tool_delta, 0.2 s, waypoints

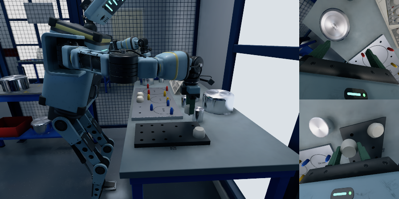R 185 305 698, 2 100 0, 5 0 -100, 48. L -29 217 1482, 13 99 11, 61 0 -79, 110. Base. Camera 406, 0 34 94, 100 1 0

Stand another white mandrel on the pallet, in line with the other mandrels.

R431431489500499499490 L500500501501500500500 B500499500
